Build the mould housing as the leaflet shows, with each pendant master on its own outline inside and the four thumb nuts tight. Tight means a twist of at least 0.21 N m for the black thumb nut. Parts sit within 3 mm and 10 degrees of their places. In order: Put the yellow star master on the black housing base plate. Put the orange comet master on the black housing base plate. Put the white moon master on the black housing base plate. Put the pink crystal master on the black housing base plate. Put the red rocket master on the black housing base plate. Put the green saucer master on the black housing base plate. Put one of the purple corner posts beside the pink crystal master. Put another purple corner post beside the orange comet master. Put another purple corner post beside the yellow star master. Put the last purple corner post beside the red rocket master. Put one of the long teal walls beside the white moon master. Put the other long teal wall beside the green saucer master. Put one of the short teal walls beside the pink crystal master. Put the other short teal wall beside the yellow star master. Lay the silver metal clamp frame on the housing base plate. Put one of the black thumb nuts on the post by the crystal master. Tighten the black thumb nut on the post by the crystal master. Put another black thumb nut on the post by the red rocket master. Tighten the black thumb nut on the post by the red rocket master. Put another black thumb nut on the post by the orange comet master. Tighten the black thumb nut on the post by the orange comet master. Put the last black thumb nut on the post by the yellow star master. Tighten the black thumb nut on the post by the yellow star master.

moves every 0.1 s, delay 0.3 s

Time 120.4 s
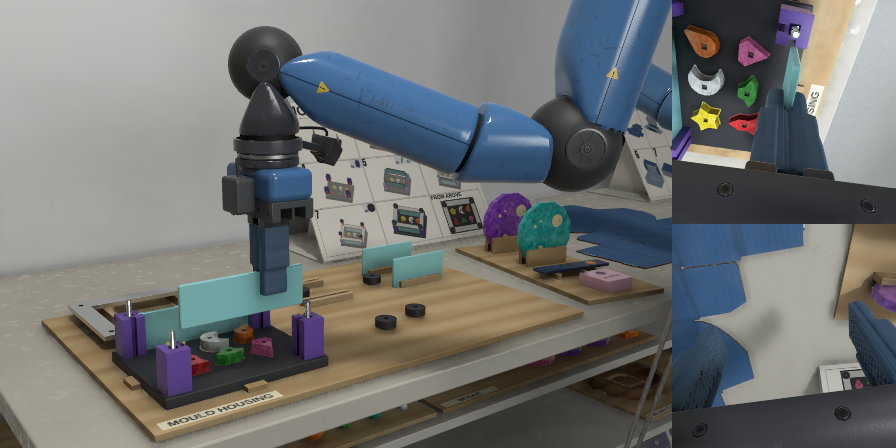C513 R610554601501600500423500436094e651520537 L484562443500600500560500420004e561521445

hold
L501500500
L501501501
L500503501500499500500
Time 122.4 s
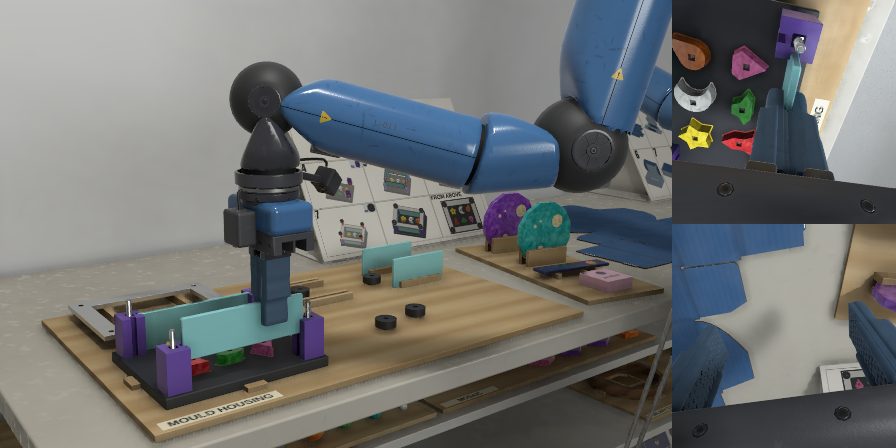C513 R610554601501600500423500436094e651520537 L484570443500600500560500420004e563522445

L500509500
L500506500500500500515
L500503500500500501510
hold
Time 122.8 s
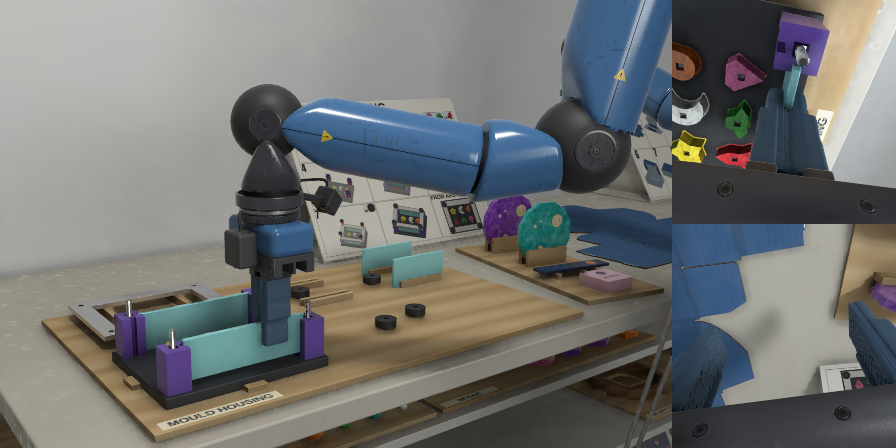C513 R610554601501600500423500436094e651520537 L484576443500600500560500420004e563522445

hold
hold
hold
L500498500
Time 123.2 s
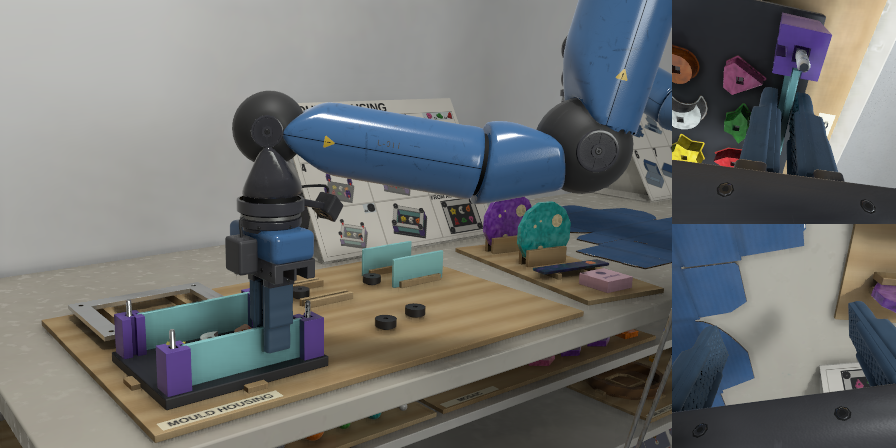C513 R610554601501600500423500436094e651520537 L484577443499600500560500420018e564522445

L501494500
L501487500
L500476500
L500467502500500500512
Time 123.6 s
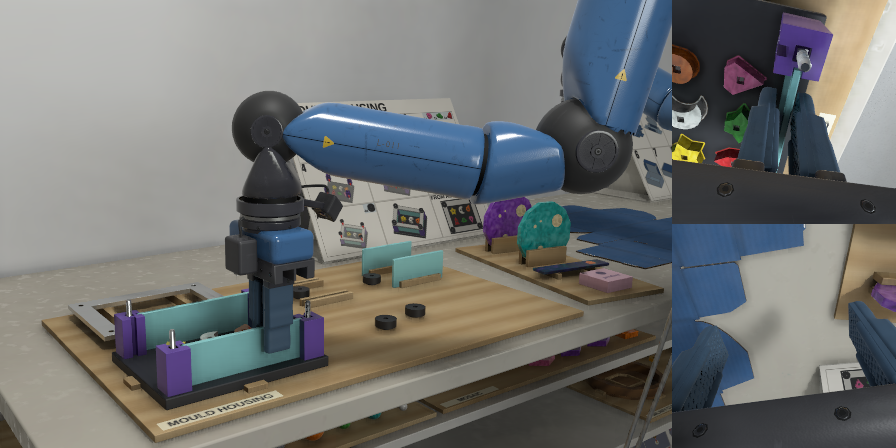C513 R610554601501600500423500436094e651520537 L484576443499600500560500420014e564522445

L506473511
L513483522
L521493537
L528498549
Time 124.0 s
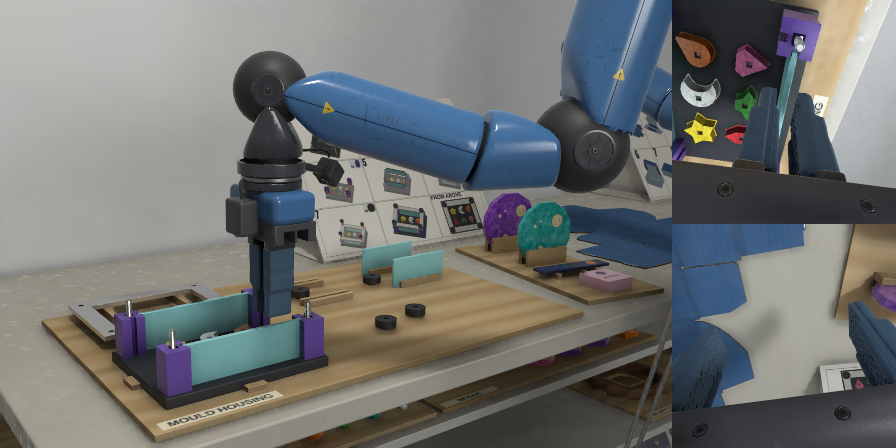C513 R610554601501600500423500436094e651520537 L484565444499600500560501420014e563522445

L532500555
L533500556501501499500
L533501557
L533502557
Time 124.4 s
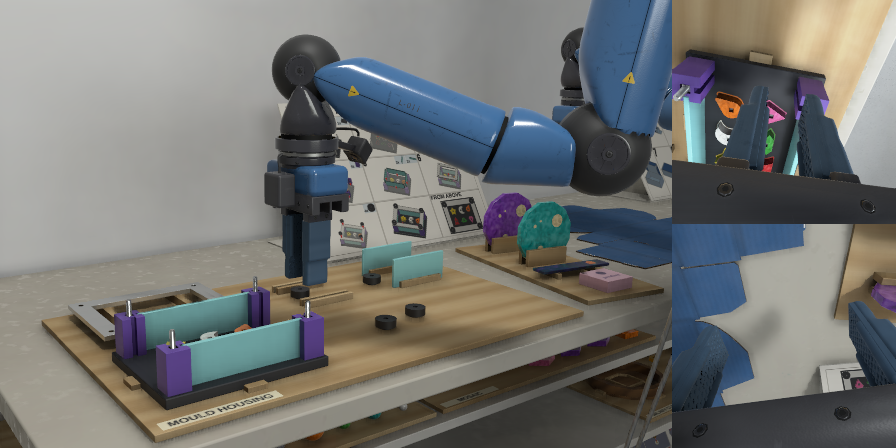C513 R610554601501600500423500436094e651520537 L494562462499600500560500420026e569523447

L533501557
L534501557
L533500557
L533499558
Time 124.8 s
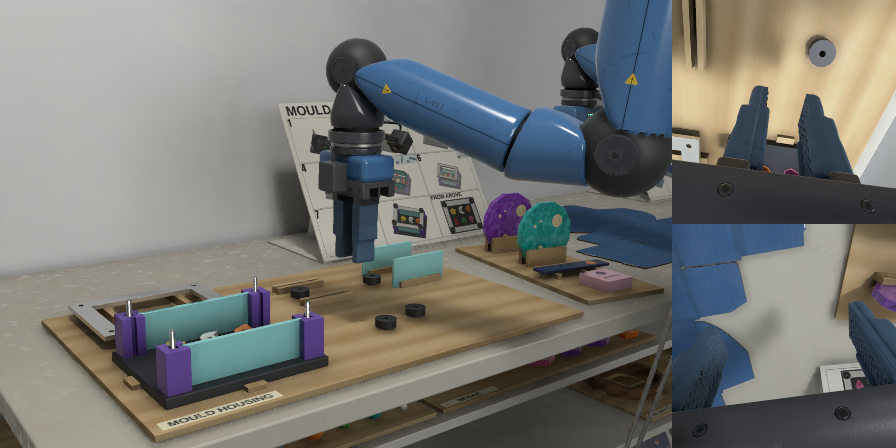C513 R610554601501600500423500436094e651520537 L509563487500600500559500420026e576523449

L532499557
L531502555
L527509549
L522516540
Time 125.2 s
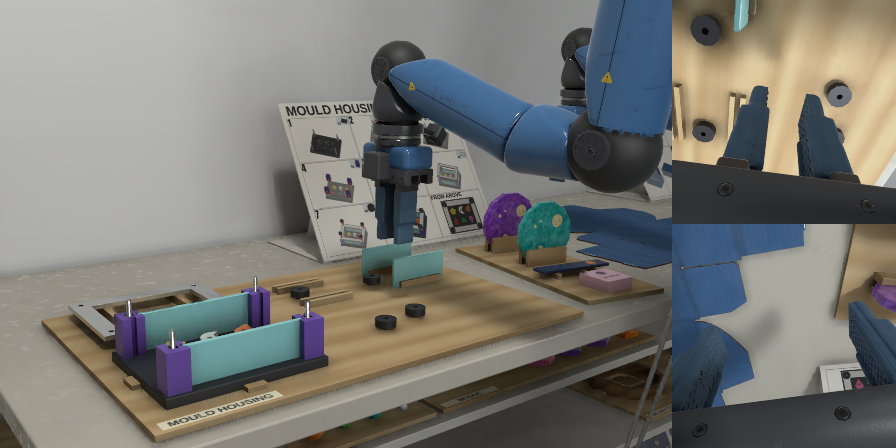C513 R610554601501600500423500436094e651520537 L523563512499600500559500420026e575523453

L514516524
L506513510
L501507503501501500500
hold
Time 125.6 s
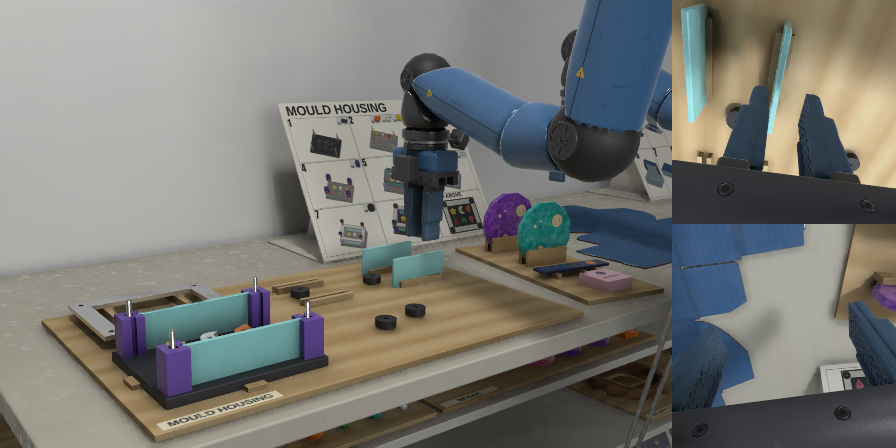C513 R610555602501600500423500436094e651520537 L534568531500600500559500420026e572522462

hold
hold
L499501500
L498505500
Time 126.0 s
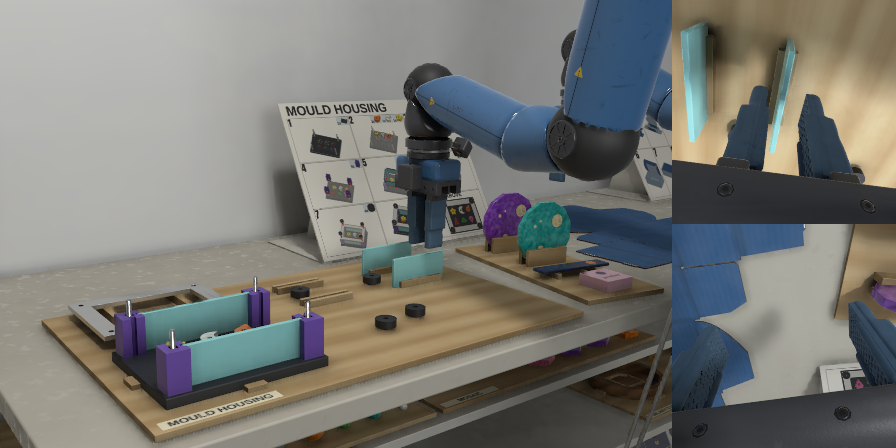C513 R610554601501600500423500436094e651520537 L535570533500600500559500419026e572522463

L499514500
L500522500
L500520500
L500513500
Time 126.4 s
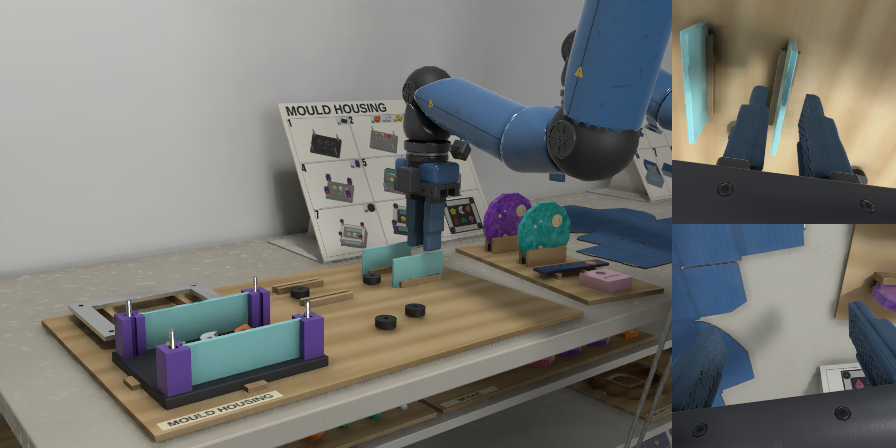C513 R610555601501600500423500436094e651520537 L534572533500600500559500419026e572522463

L500506500
hold
hold
L500499499500500500474
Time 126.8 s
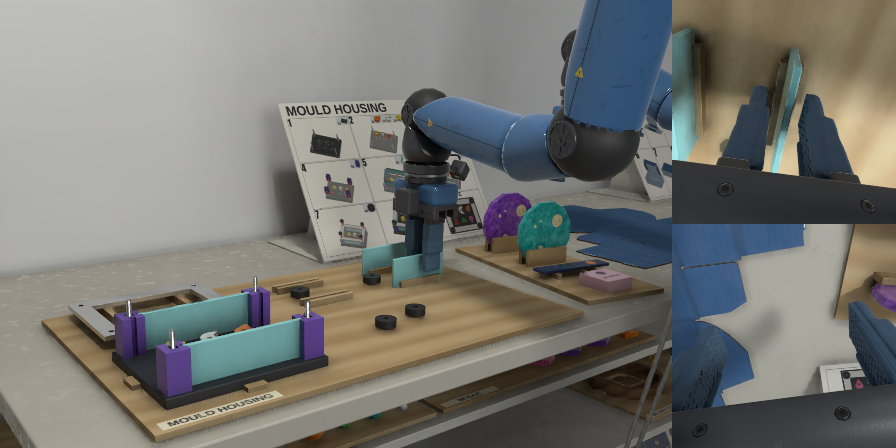C513 R610554601501600500423500436094e651520537 L534580533500600500559500419026e572522463

hold
L500500500
hold
hold
hold
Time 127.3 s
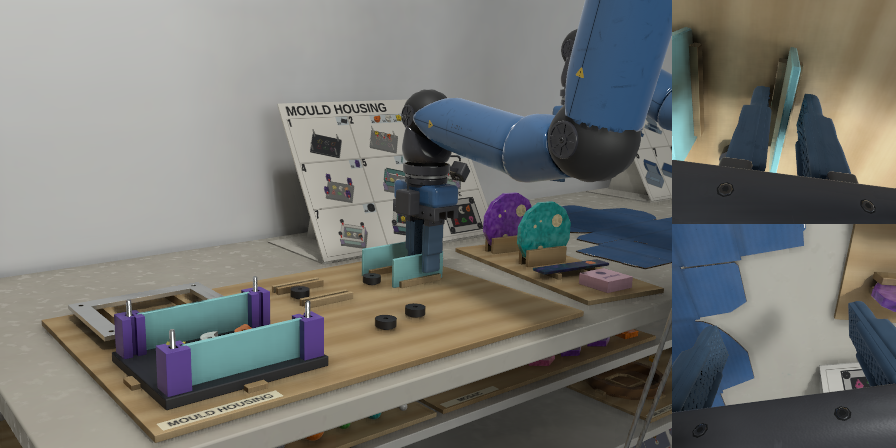C513 R610554601501600500423500436094e651520537 L534580532500600500559500419016e572522462

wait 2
L500494500
L500487499
L499476498
L497465495500503500500
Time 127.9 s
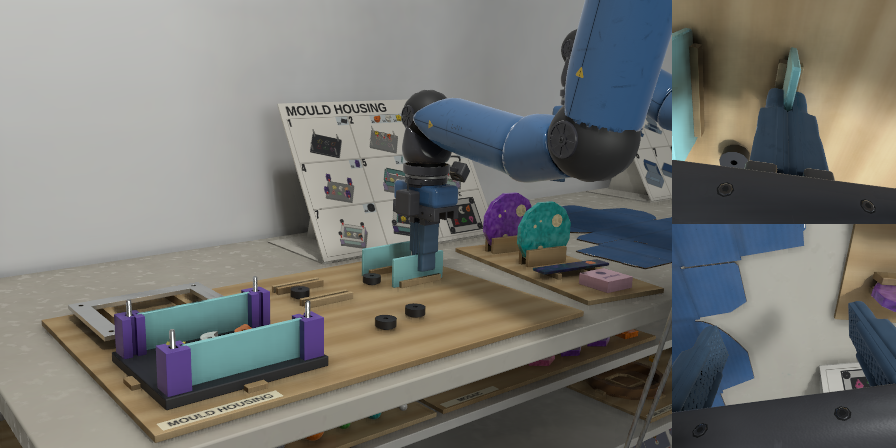C513 R610554601501600500423500436094e651520537 L534580533500600500559500419004e572522463

L491461485500510500500
L483464473499517500500
L474476460499524500500
L468488451499529500500
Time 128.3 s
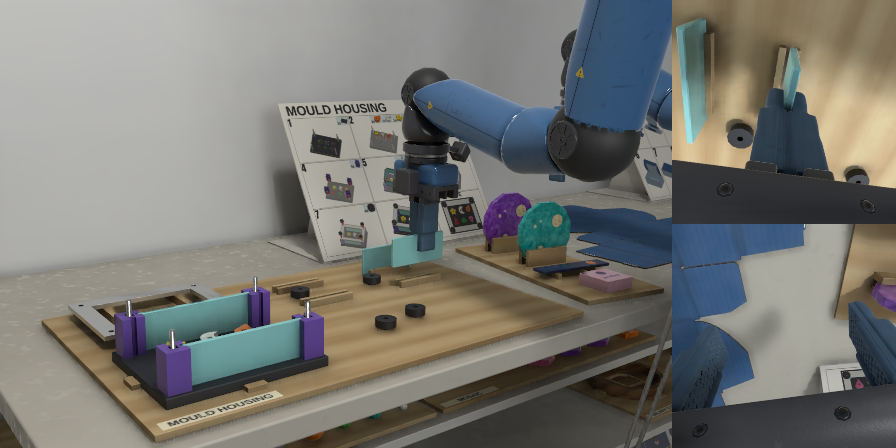C513 R610555601501600500423500436094e651520537 L534569532500600501557501418004e572522462

L465496448499532500500
L465500447499533500500
L465501447499533500500
L465501447499533501500
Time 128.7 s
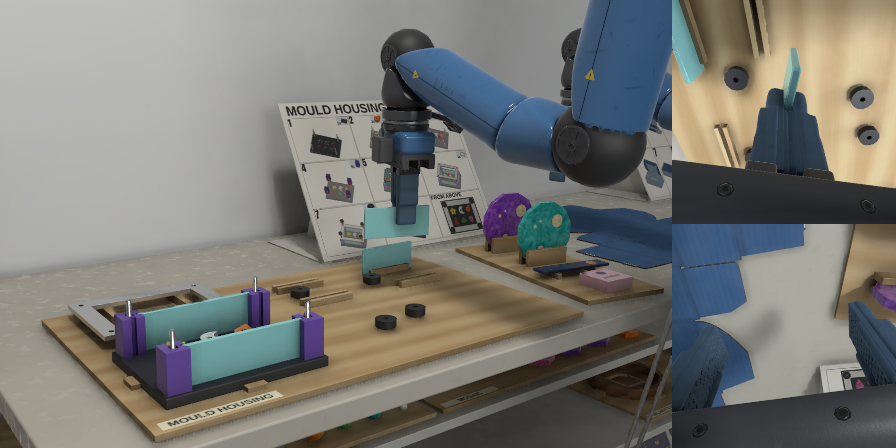C513 R610555601501600500423500436094e651520537 L523558516500600501527501404004e572523457

L465501446499533501500
L465500446499533501500
L464500446499533501500
L465500448499531500500
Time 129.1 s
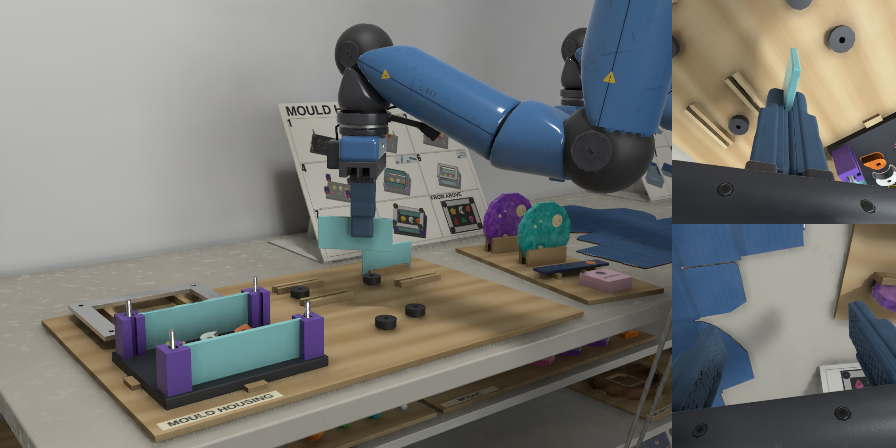C513 R610554601501600500423500436094e651520537 L508558493500600501477501403004e572523452

L471500456499526500500
L478501466499521501500
L487506480499513501500
L495512491499506500500
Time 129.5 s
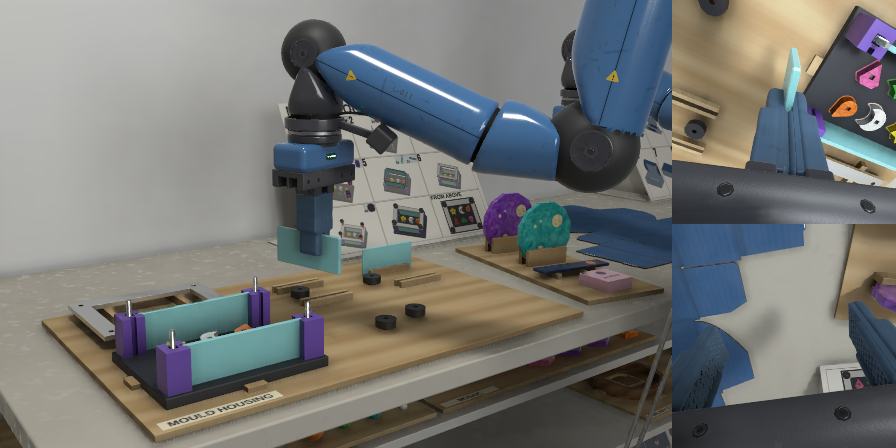C513 R610554601501600500423500436094e651520537 L492558470501600501434501425004e566522450

L499513497
L500511500
L500506500
L500502500
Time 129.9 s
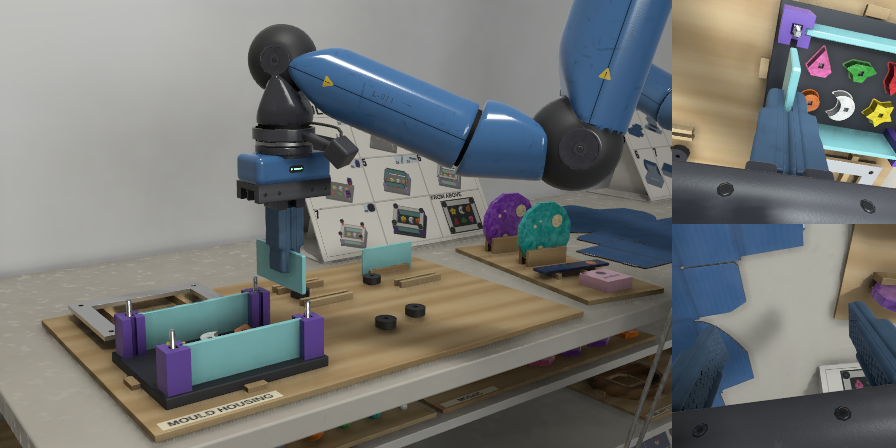C513 R610554601501600500423500436094e651520537 L486561460501600500420500440004e563522448

hold
hold
hold
L501500500
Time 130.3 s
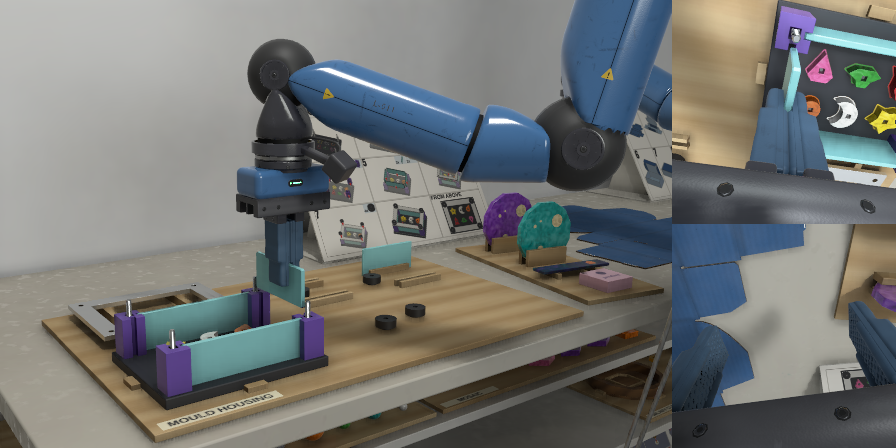C513 R610554601501600500423500436094e651520537 L486564460500600500420500440004e563522448

L501502500
L501503500
L501504500
L500504500
L500504500
L500504500
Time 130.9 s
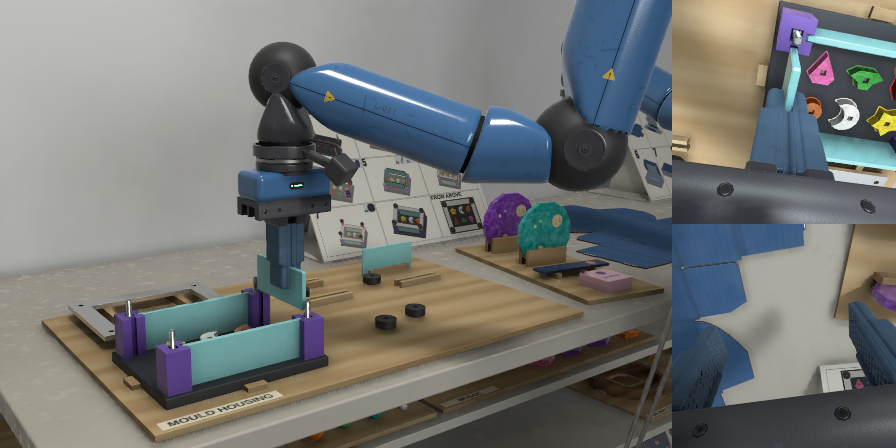C513 R610554601501600500423500436094e651520537 L486565460500600500420500440004e564522448

L500504500
L500502500501499500500
L501501500
hold
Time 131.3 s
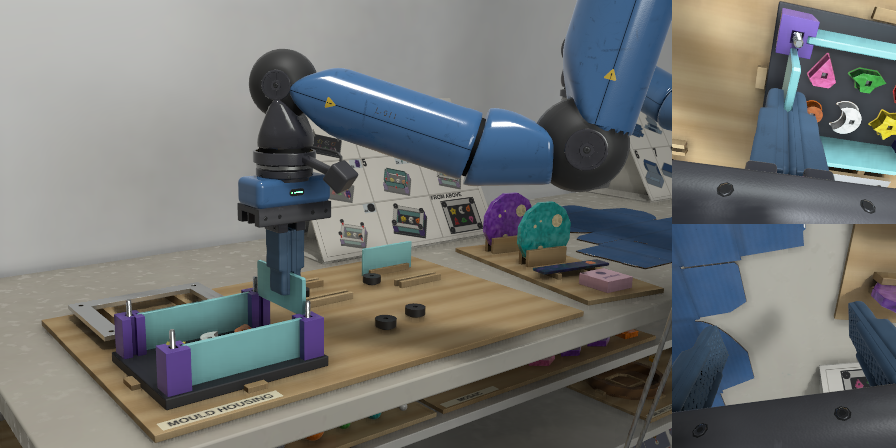C513 R610554601501600500423500436094e651520537 L486567460500600500420500440004e564522448

hold
L500500501500500500500
hold
L500500500
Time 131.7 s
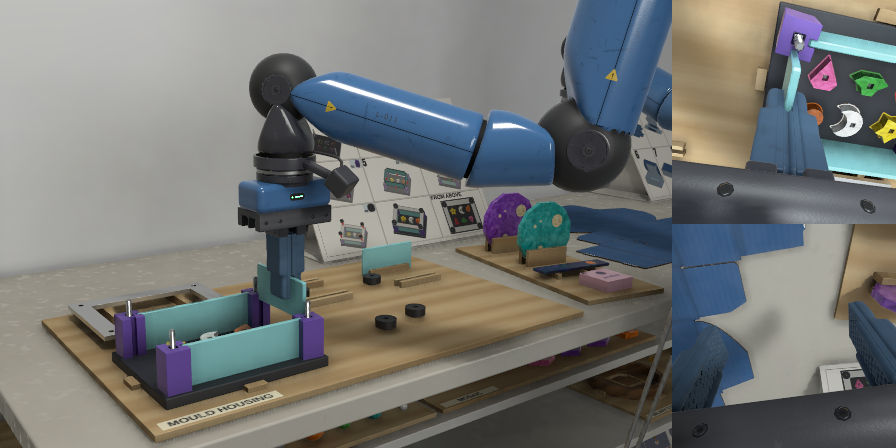C513 R610554601501600500423500436094e651520537 L486567460500600501420500440004e565522448

L500504500
L500508499
L500511499
L500512500
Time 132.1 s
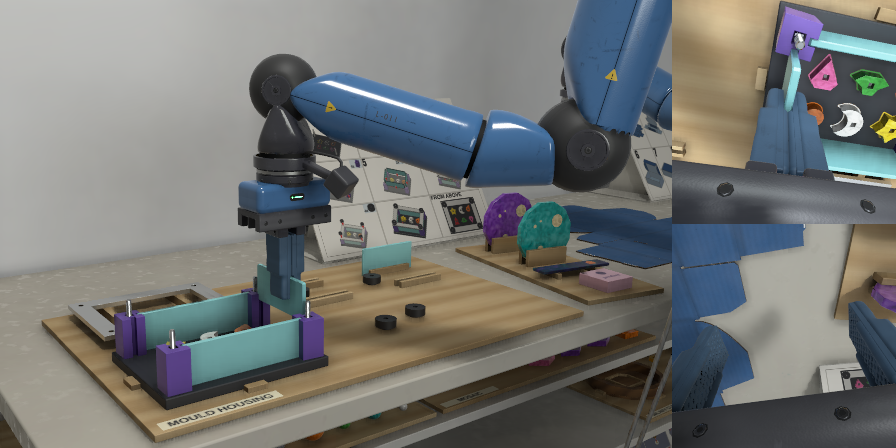C513 R610554601501600500423500436094e651520537 L486568460500600500420500440004e564522448

L500512500
L501512500
L501509500
L500506500500500500514
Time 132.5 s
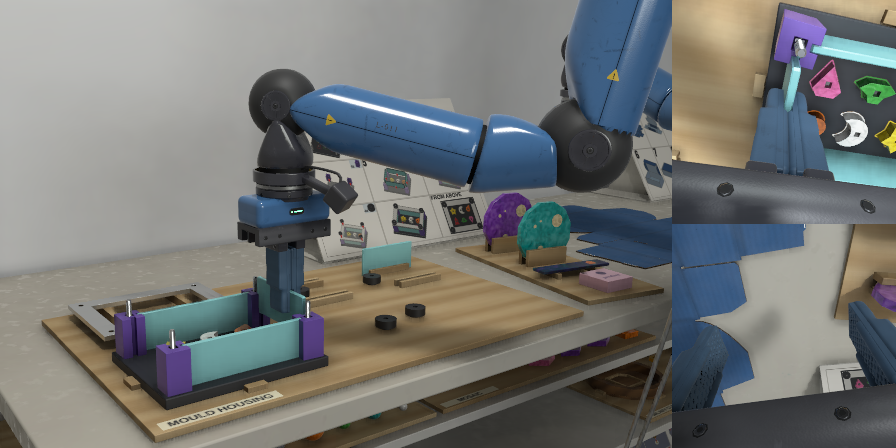C513 R610554601501600500423500436094e651520537 L486572460500600501420501440004e565522448

L500503500500500500510
hold
hold
hold
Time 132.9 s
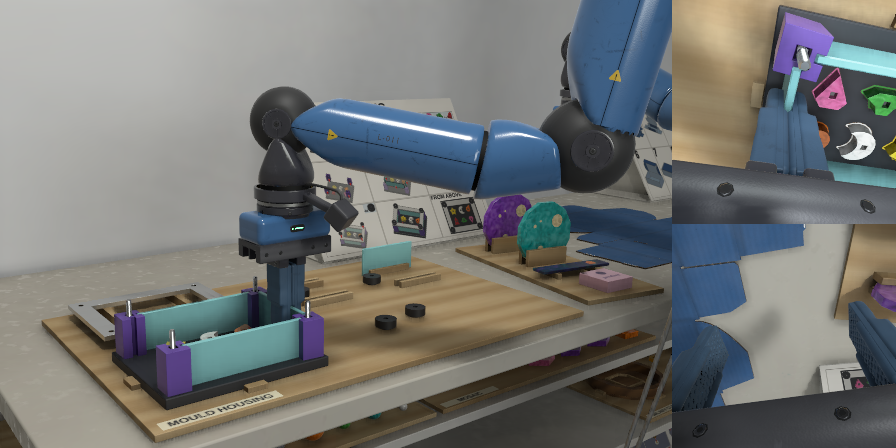C513 R610554601501600500423500436094e651520537 L486577460500600500420500440004e565522448

hold
L500498500
L500493500
L500487500
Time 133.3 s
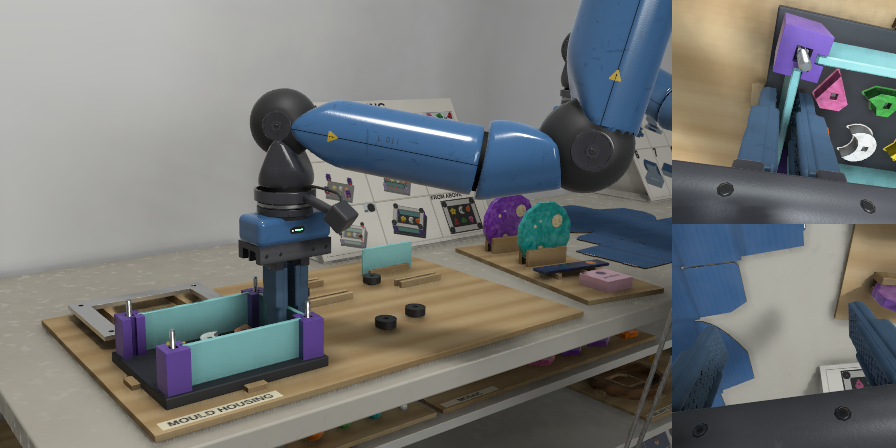C513 R610554601501600500423500436094e651520537 L486577460500600500420500440014e565522448

L500480500
L501478502500501500512
L504485510500505500500
L508494520500511500500
